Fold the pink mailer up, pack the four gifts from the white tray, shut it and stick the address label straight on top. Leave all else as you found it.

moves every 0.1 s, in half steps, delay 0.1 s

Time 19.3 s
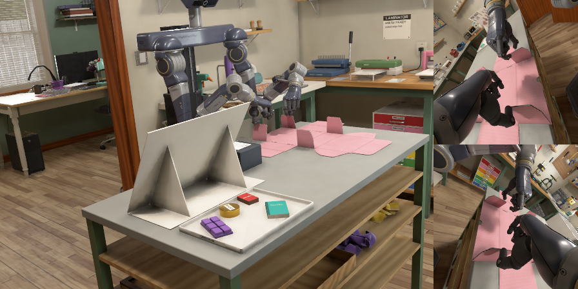C515 R536608736512599506588486545021t517522606i517572606m506544572r490540564l479539558e456613738 L569609760494599487538514591028t516483607i516424607m506457574r491460566l479461559e539612822

R484480495r500500502l500500502 L506482496
hold
hold
hold
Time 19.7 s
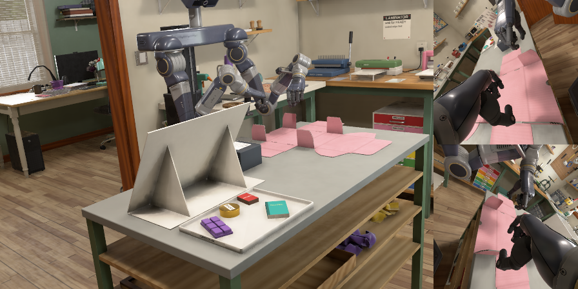C515 R531601734512599506588486545026t516519606i516575607m506544574r490540566l479539560e459612735 L572602758494599487538514591026t516482606i516424607m506457574r491460566l479461559e548609822

hold
R500500500 L500500500
L500502500
R500500500
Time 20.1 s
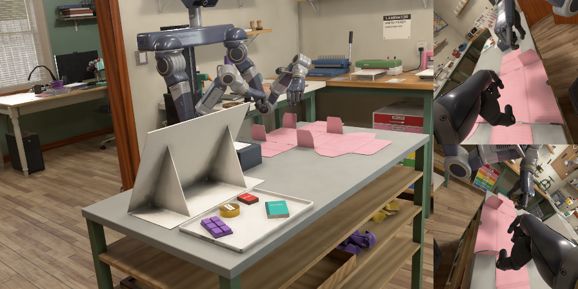C515 R531601734512599506588487545026t516519606i516575607m506544574r490540566l479539560e459612735 L572602758494599487538514591026t516482606i516424607m506457574r491460566l479461559e548609822

L498500500
hold
L498498500
Lt500500501i500499502m500500501
Lt501504508i500493510m499499511r499501505l500500501
Lt502513516i501482517m498489532r499499524l501502514
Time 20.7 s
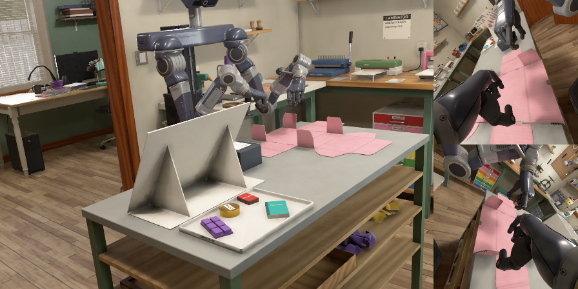C515 R531601734512599506588487545026t516519606i516575607m506544574r490540566l479539560e459612735 L572603758494599487538514591026t516482606i516424608m506457574r491460566l479461559e548609822

Lt498524516i502478514m498460547r497473550l499491538
Lt498525509i504482507m498441538r497444550l493460547
Li504491501m500448518r498443530l492436528
Li503495499m500476502r500462507l492445506
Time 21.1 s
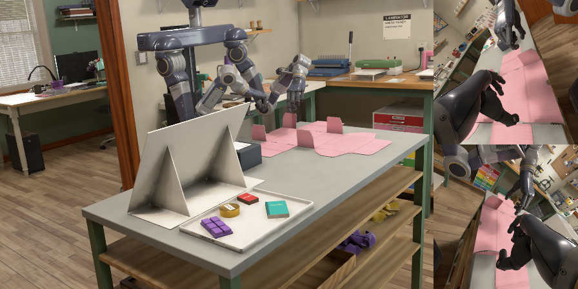C515 R531601734512599506588487545026t516519606i516575607m506544574r490540566l479539560e459612735 L572603758494599487538514591078t516504624i518400625m504423623r488438616l478452598e548609822

Lt500503499i502497499m500490499r501483498l499473495
Lr500489498l501491496
Rt500499501i500501502m500500501 Ll501496498
Rt501495508i500507510m499501511r500499505l501500501 Li500497499
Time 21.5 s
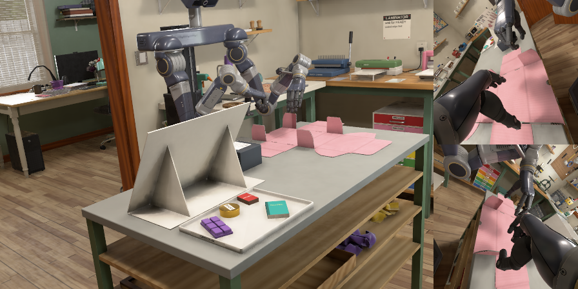C515 R531601734512599506588487545026t516519606i516575607m506544574r490540566l479539560e459612735 L572603758494599487538514591096t515512623i521397625m504395625r488397622l472398604e548609822

Rt502485516i501518517m498511533r499502527l501498514 Lr500499500
Rt500476516i503524514m498541547r496528551l499510538
Rt498476509i504518507m498554539r497558549l493541547
Rt500484501i504508501m500545517r499558528l491562529
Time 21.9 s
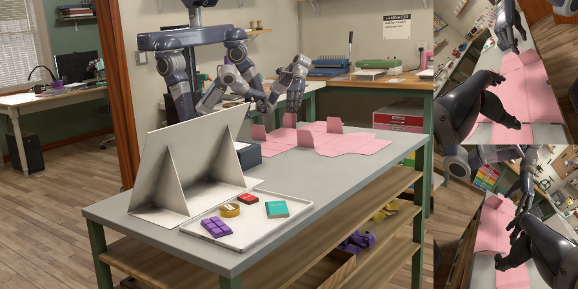C515 R531601734512599506588487545055t518504622i517594624m505555608r489542595l480536576e459612735 L572603758494599487538514591096t515512623i521394624m504394625r487393621l472395602e548609822

Rt498493498i503505499m500524502r500541505l494552507
Rt499497499m500513499r501516498l499526495
Rr500509499l501509496
Rl500506497
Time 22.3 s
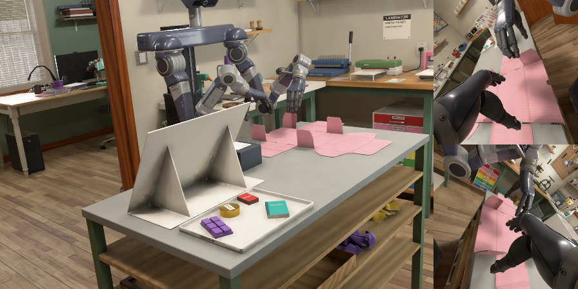C515 R531601734512599506588487545096t516489623i521605624m504602625r487603622l472599605e459612735 L572603758494599487538514591096t515512623i521394624m504394625r487393621l472395602e548609822

R496500502494498496500t500511501i500492501m500493500r500494500l500498501 L498500494502494500500t500489501i500505501m500507500r500506500l500504502
R490506507477488487500t500516501i500489501m500488500r500488500l500494503 L501506476506476500500t500483501i500512501m500513500r500512500l501509505
R484510509461478480500t500515501i500486501m500488500 L502514458508460498500t500484501i500512501m500513501r500512500
R482508509453476479500t500512500i500488500m500488500r500489500l501493503 L503522446510456497500t500487500i500508499m500513500r500512500
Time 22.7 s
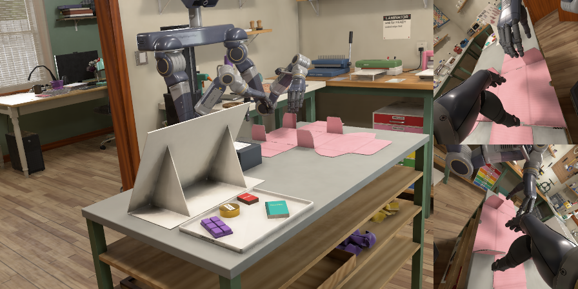C515 R531601734516599499586487550086t515497624i521598625m504599625r488599622l472599605e457613736 L573603755495599489530512595088t515503624i521400626m504400625r487399622l472399604e547609821

R484508509455476479500t500514500i500488500m500488500r500489500l501493503 L502532436510456497500t500486500i500508499m500512500r500512500l500508503
R488512507459478480500t500514500i500489500m500488500r500489500l500490502 L500542426508458498500t500486500i500511500m500512500r500512500l500509503
R490518503465482484500t500512500i500489500m500488500r500489500l500485501 L496548422508464498500t500494500i500512500m500512500r500512500l500509502
R496526502473486487500t500510500i500488500m500488500r500488500l500488500 L496554432506472498500t500497500i500512500m500506500r500510500l500513501
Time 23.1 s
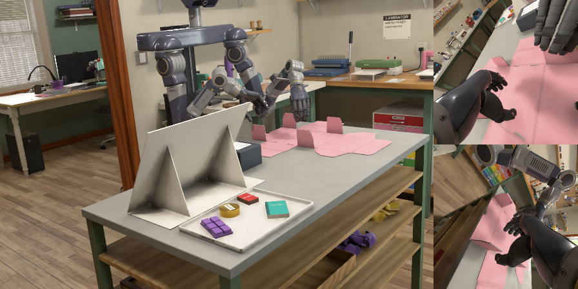C515 R529603735534589471573494568055t515514624i521583626m504584625r488586622l473589609e447615743 L574610741499600496498504600056t515485624i521414625m504416625r487415622l472410609e544610818

R502532498483492491500t500509500i500488500m500488500r500488500l500489500 L497556446504478498500t500498500i500505500m500505500r500505500
R506538498492496496500t500508500i500487500m500488500r500488500l500488500 L496554466502484500500i500504500m500503500r500504500l500503500
R506540494t500509500i500488500m500488500r500487500l500488500 L497548482500492500500m500502500r500502500l500502500
R506538492t500508500i500494500m500494500r500492500l500490500 L498540492t500501500r500501500l500499500
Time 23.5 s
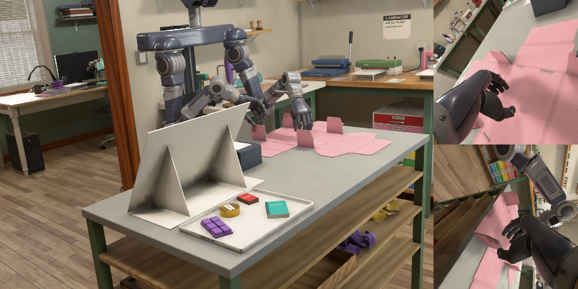C515 R529610734542582461568500573029t515525624i521568626m504569626r488571622l472573609e437616750 L573623729499600500480500598043t515482624i521424626m504424625r487424622l472422610e542611815

R505530490t500504500i500493500m500494500r500494500l500495500 L496528498t500497500i500502500m500501500l500502500
R504516494t500503500i500494500m500494500r500494500l500495500 L494526502t500491499i500504500m500503500
Rt500504500i500493500r500494500l500495500 L496526502
Rt500505500i500493500m500494500r500494499l500495500
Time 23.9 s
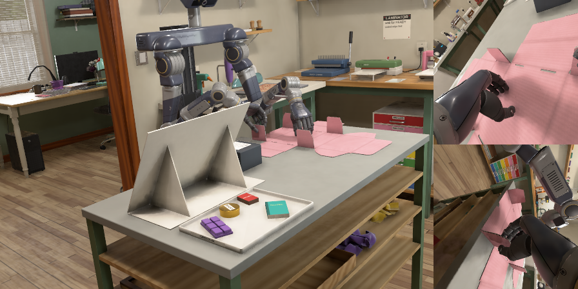C515 R530617732542582461568500574013t515532625i521559626m504560626r488561622l472563609e434615752 L573626728500600499479501598041t515481624i521426625m504426625r487425622l472422610e540611815

Rt500505500i500494500m500494500r500494499l500495500 Lt501493500
Rt500505500m500494500r500494500l500495500 Lt501494500i500502500m500499500
Rt500505500l500495500 Lt500495500
Rt501509496i499492497m500498498r500493500l500492500 Lt500496500i500501500
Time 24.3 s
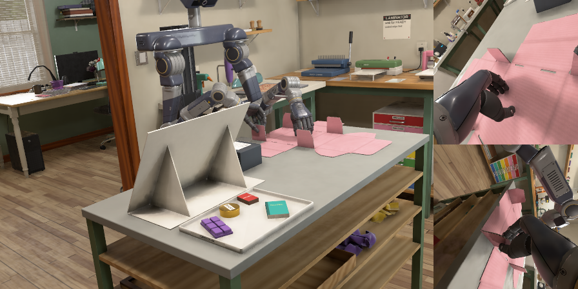C515 R530617732542582461568500573001t515536625i521553626m504553626r488554621l472557609e434615752 L573626728500600499479501598040t515481624i521426626m504428625r487425622l472423610e540611815

Rt502522490i498486494m500496496 Lt500497500m500499500
Rt504532483i498480491m501492495
Rt504534483m501494497r501496498 Lt500498500
Rr501495497
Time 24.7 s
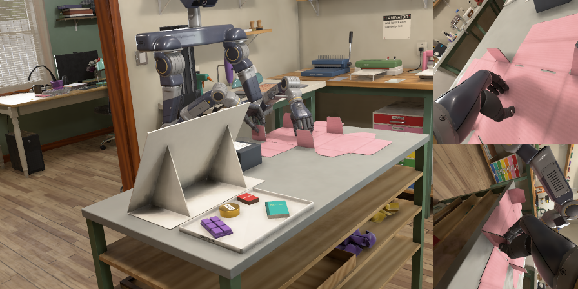C515 R531617732542582461568500573000t515537624i520550625m504550624r487549622l472549609e434615752 L573626728500600499479501598041t515482624i520426625m504426625r487425622l472423610e541611815

Ri499481491 Lt501497500
R502498498 Lt501496500
Lt501495500
Li500501500
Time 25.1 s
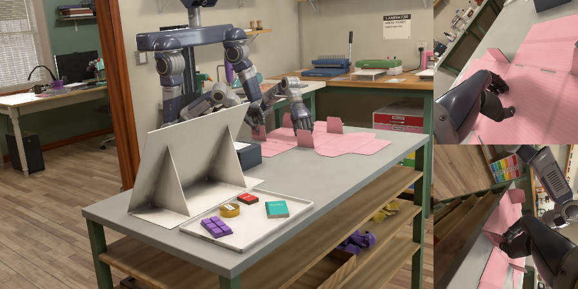C515 R531617732542582461568500574000t515538624i521550626m505550624r487549622l472549609e435615752 L573626728500600499479501598041t515482624i520427625m504426625r487425622l472423610e541611815

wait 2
R512492493504498506500 L498530504
R523484485511496513500 L498532506
R529484478513496515500
R530486472513496513500 Lt501495500m500501500
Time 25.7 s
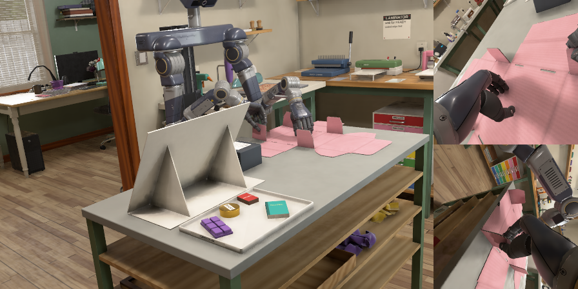C515 R532615731539586465566500575000t516538624i521550626m505550624r487549622l472549609e441616747 L573626728500600499479501598040t515481624i520425625m504426625r487425622l472423610e540611815

R532492466513494513500
R536496464513494515500 Lt500497500i501503500
R540504462513496517500t502532484r502493497 Lt500498500
R542514460513494517500 Lt500499501i501503500m500499500
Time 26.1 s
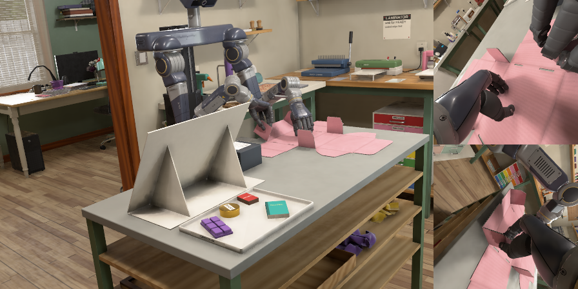C515 R538613726529593476563500578000t517539624i521550626m505551625r487549622l472549609e456613736 L573626728501600498479502598038t515479624i520424625m504427625r487425622l472423610e540611815

R542522462513494517500 Lt500500501
R538526464513494517500
R532530470511494515500 Lt500501501
R525530475509496512500 L496524504502500502500i500502500
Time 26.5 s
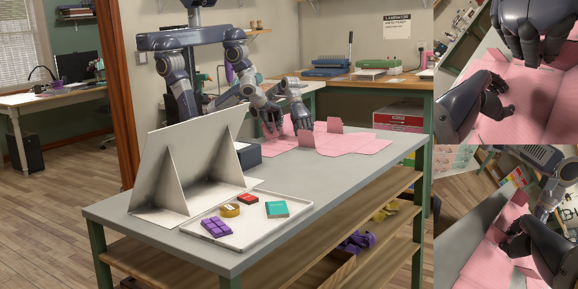C515 R545616720517598488558500581000t518539624i522551626m505551625r488547622l472549609e467607727 L573626728500600498479502598039t515478624i521424626m504426625r487425622l472423610e540611815

R515522483504498508500t499530485i497479490m500494497 L491482513502492502500t500503501i500501500m500498500r500499500l500499500
L483434521502484500500t500505500i500499500m500497500r500497500l500498500
L473404526500472498500t500514500i500489500m500487500r500488500l500488499
L462410532500462500500t500515500i500486500m500486500r500486500l500487499e517490485
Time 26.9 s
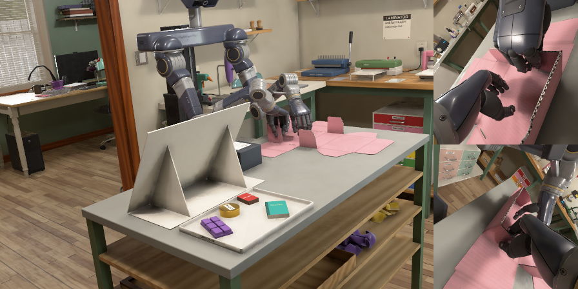C515 R549619716510599493557500582000t518540624i522552626m505551625r488547621l472549609e471605723 L572619730500600500473500596041t515481625i521425626m504425625r487424622l472422610e541611814

L452440537500454500500e500498492
L450476541500452500500e478508499
L454518537502460500500r500499500e451518519
L462552528502470502500e432522536
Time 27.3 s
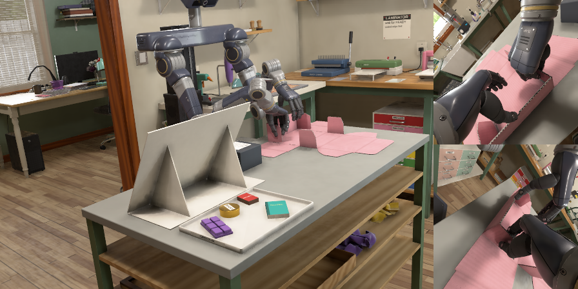C515 R549619716511599492557500582000t518540624i522552626m505551625r488547621l472549609e471605724 L562606738500600499443501582069t515495625i521411626m504411625r487410622l472409609e540611813

Rt497530485 L475572515502482504500e432518542
L488580503504492504500
L500570496508496506500
L504554496511498509500
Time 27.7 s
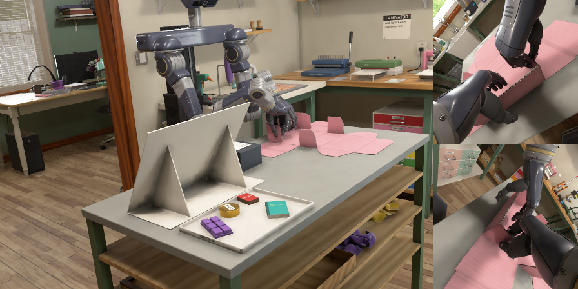C515 R549619716511599492557500582000t518540624i522552626m505551625r488547621l472549609e471605724 L557621742498600501431498572070t515496625i521411626m504411625r487410622l472409609e525615821

L504530496511500513500
R498510502 L500522500515502515500
L498524500515502511500i501497500
Li501496500m501497501
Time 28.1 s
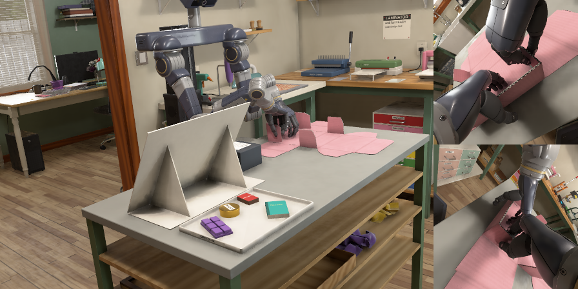C515 R549619716512599492557500582000t517540624i522552626m504551625r488547621l472549609e471604724 L558625741492599506431490571068t515496625i520414625m504413625r487410622l472409609e529614819

L494526504508500508500m501496501
L494526504i501494501m501495502
Rt496530485i497478490r501495497 Li501494501m500494502
Li501493501
